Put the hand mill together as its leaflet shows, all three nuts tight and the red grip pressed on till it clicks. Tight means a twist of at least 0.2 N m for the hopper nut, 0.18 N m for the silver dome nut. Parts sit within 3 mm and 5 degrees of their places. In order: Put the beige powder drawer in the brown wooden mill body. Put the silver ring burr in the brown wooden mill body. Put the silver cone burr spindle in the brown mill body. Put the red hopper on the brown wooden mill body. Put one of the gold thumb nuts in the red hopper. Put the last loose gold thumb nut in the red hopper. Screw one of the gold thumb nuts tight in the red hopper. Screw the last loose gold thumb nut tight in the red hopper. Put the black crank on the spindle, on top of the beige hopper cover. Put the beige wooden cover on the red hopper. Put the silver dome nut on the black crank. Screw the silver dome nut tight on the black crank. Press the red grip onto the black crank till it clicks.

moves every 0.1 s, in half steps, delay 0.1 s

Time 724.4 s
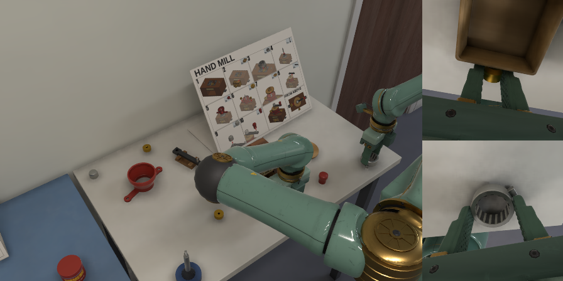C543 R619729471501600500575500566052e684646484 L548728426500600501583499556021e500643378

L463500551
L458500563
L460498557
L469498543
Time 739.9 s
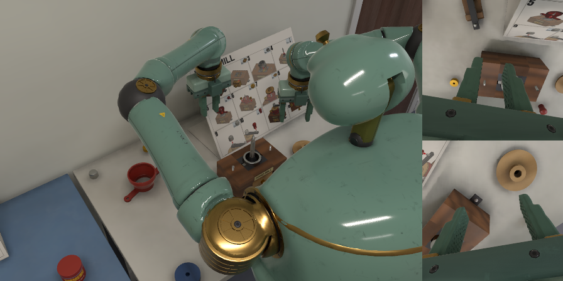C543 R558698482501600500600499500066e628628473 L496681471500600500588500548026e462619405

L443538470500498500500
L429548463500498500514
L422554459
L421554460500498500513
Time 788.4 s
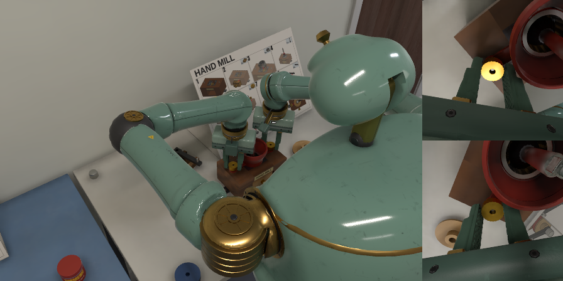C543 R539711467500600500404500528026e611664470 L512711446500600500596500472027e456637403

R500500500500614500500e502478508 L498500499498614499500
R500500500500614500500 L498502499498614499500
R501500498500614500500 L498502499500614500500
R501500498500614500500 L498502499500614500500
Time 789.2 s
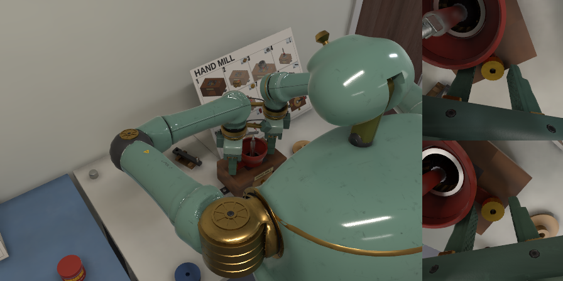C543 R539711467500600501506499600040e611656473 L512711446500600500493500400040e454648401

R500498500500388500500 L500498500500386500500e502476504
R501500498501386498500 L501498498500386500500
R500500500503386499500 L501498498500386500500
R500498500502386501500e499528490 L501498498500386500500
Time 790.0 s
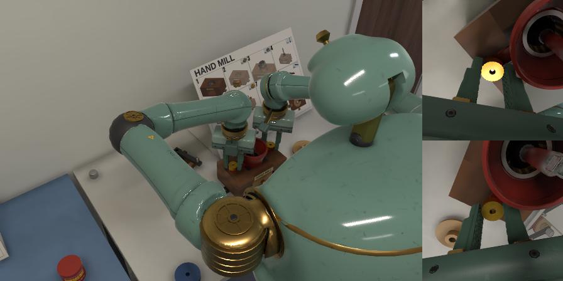C543 R539711467500600500406500534026e611663471 L513711446500600500594500465026e456639403

R498500499500614500500 L498500499500614500500
R501500498500614500500 L498500499500614500500
R501500498500614500500 L498500499500614500500
R501500498499614502500e502480504 L498500499498614499500
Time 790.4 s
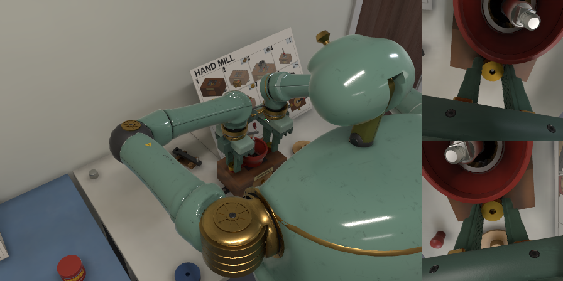C543 R539711467500600501460499592025e611657473 L513711446500600500539500408025e455645402

R499500497499598502515 L498500499499598502515
R499500497500522500500 L498500499499522502500
R500498500500440500500 L501500498500438500491
R500498500500396500491 L500500500503394499500e501480503
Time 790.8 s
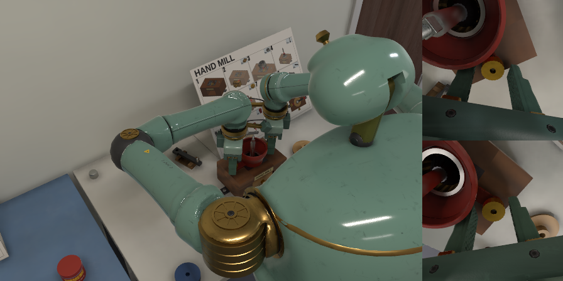C543 R539711467500600501506499600040e611656473 L512711446500600500493500400040e455647401

R500500500501386498500 L500498500502388501500
R501500498501386498500e498530492 L500498500500388500500
R501498498500388500500 L502498501500386500500
R500498500500388500500 L503498499500386500500
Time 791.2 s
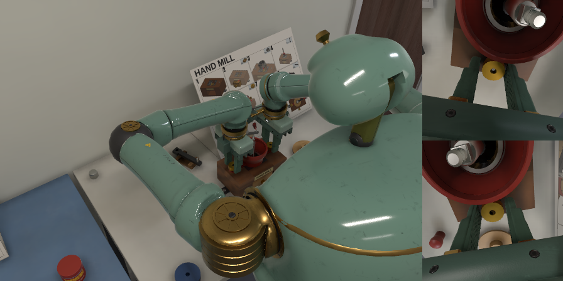C543 R539711467500600500426500568031e611662471 L512711446500600500573500432031e455641403

R500498500502402501495 L501498498500402500494
R499500497502478501500 L499498497501478498500
R500500500502560501494 L499500497500562500495
R500500500500604500500e500480507 L499500497500606500500
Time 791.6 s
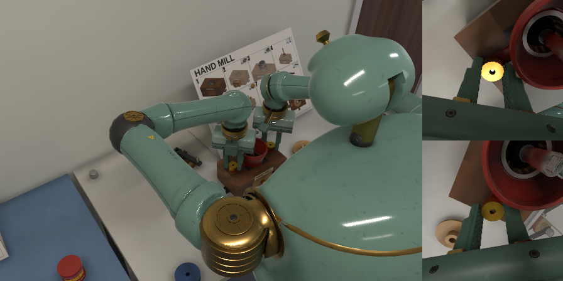C543 R539711467500600500406499535026e611663471 L513711446500600500594500465025e455639403

R500500500500614500500 L498500499500614500500
R500500500500614500500 L498500499500614500500
R501500498498614499500 L498500499499614502500
R501500498497614501500e501480506 L498500499499614502500
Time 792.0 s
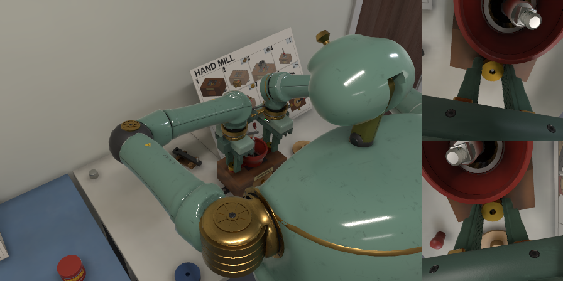C543 R539711467500600501460499592025e611657473 L513711446500600500539500408025e455645402

R501500498499598502514 L498500499499598502514
R501500498500522500500 L498500499500522500500
R500496500500438500491 L500500500500438500491
R500498500500396500500 L500500500500396500500e502480504
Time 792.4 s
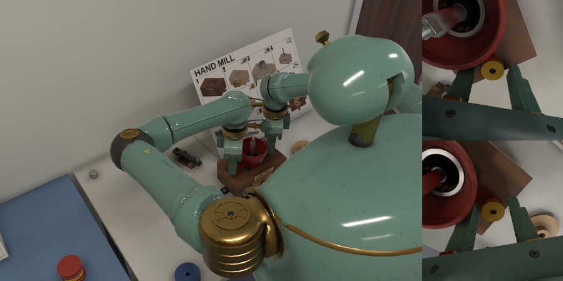C543 R539711467500600501506499600039e611656473 L512711446500600500493500400039e455647401

R500498500500386500500 L500498500500386500500
R499500497501386498500e497530491 L501498498502386501500
R499500497503388499500 L503498499502386501500
R500500500502388501500 L503498499501388498500
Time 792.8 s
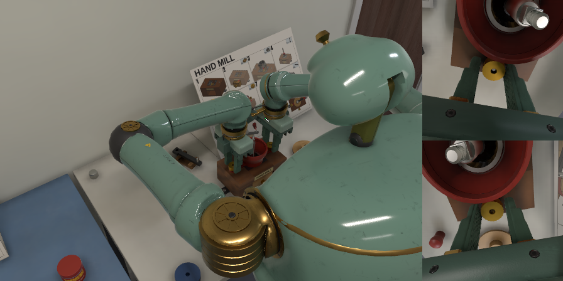C543 R539711467500600500434500575031e611660472 L512711446499600500566500425031e455642402

R500498500500402500495 L500498500501402498495
R501500498500478500500 L498498499500478500500
R501500498500560500495 L499498497500560500495
R500498500500604500500e500480507 L499500497500604500500
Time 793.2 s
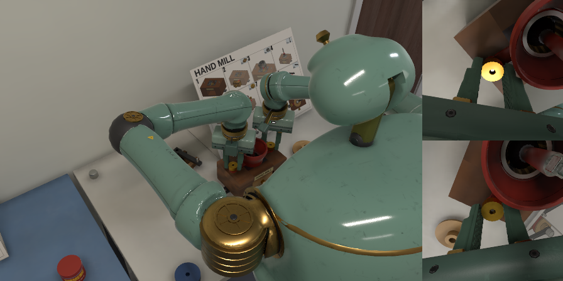C543 R539711467500600500404500528026e611664470 L513711446500600500596500472026e456638403

R500498500500614500500 L499500497498614499500
R500498500500614500500 L498500499497616501500
R501498498500612500500 L498500499499616502500
R501498498500614500500e501478506 L498500499500614500500
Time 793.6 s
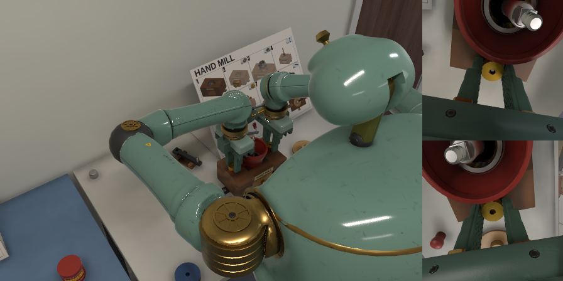C543 R539711467500600500460499592025e611657472 L513711446500600500539500408025e455645402

R501498498500598500515 L498500499500598500514
R501498498500522500500 L498500499500522500500
R501498498500440500500 L500500500500440500493
R500500500500396500491 L500498500502396501500e501480503
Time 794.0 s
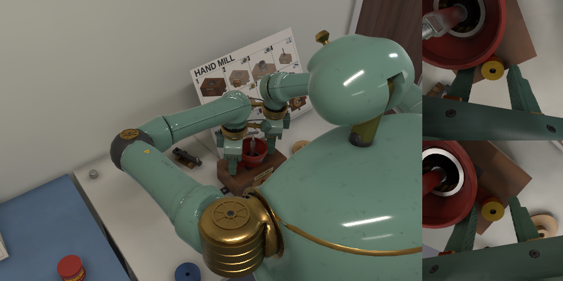C543 R539711467500600501499499600040e611656473 L512711446500600500501500400039e455646401

R500500500500386500500 L500498500502386501500
R498500499501386498500 L501500498500386500500
R499498497501386498500e495528492 L501498498500386500500
R501498498500386500500 L501498498502386501500
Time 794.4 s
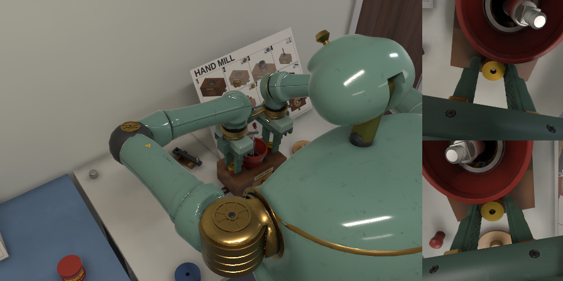C543 R539711467500600500426500568031e611662471 L512711446500600500573500432031e455641402

R501500498502396501500 L503498499502394501500
R500500500502434501500 L502498501501432498500
R500500500500474500500
hold
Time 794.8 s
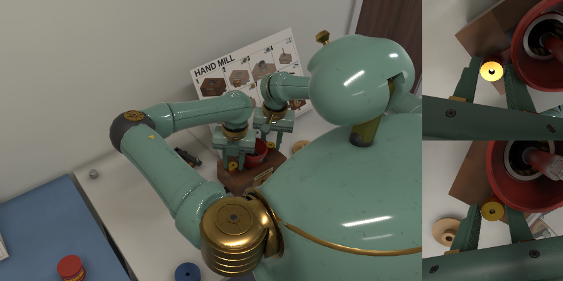C543 R539711467500600500401500515031e611665470 L513711446500600500599500484031e456637403

L501500498500500500500
hold
hold
R499498497500546500495 L500498500500546500495
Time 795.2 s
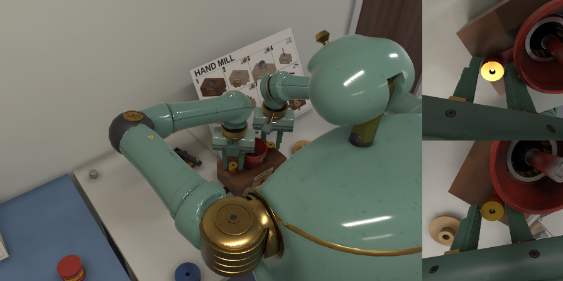C543 R539711467500600500401500513031e611665470 L513711446500600500599500486031e456637403

R501498498500592500490 L500498500500592500490
R500498500500612500500e500478507 L499500497499612502500
R500498500500612500500 L499500497499614502500
R500498500500612500500 L498500499497614501500
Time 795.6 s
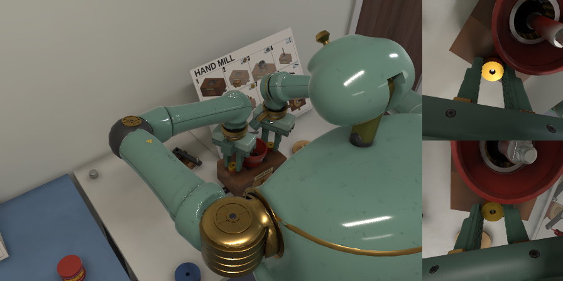C543 R539711467500600500427500569026e611660472 L513711446500600500572500431025e455642402

R501498498500612500500 L498500499498614499500
R501498498500614500500 L498500499500612500500
R501498498500598500514e501484503 L498500499500598500515
R501498498500522500500 L498500499500522500500
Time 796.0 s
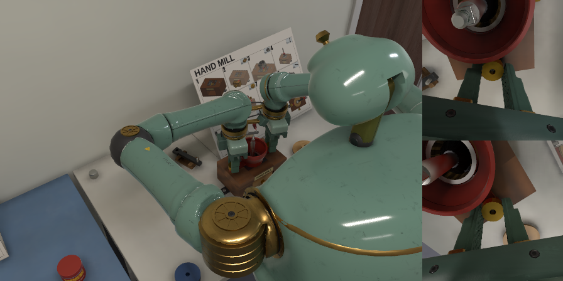C543 R539711467500600501490499600025e611656473 L513711446500600500509500400025e455647402

R501498498500440500506 L498500499502438501504
R500500500500396500500 L500500500502396501500
R500500500500386500500 L502498501502388501500e501476506
R500498500500386500500 L500498500500386500500
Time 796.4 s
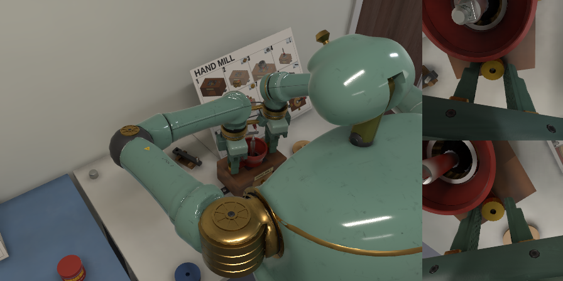C543 R539711467500600500460499591031e611659472 L512711446500600500539500408030e455644402

R501498498501388498500 L501498498500386500500
R501498498503388499500 L501498498500386500500
R501500498502394501500e498530489 L501498498500394500500
R500500500500432500500 L500498500500432500500
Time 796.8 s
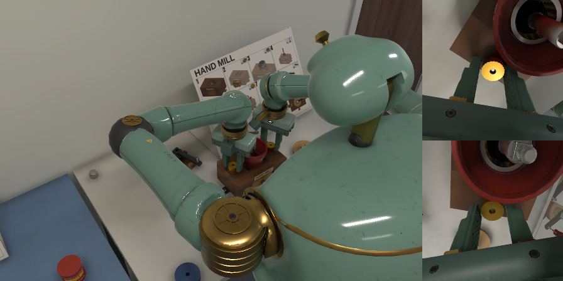C543 R539711467500600500409500542031e611662471 L512711446500600500590500457030e455639403

R500500500500474500500
hold
R499498497502500501483 L501498498501500498483
hold
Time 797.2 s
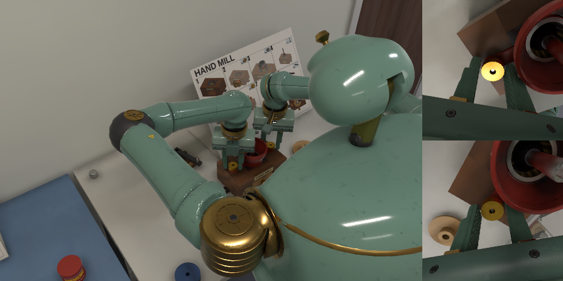C543 R539711467500600500401500513031e611665470 L512711446500600499599500486030e456637403

hold
hold
R498500499500508500500 L500500500500508500500
R498500499498540499500 L500500500500538500500
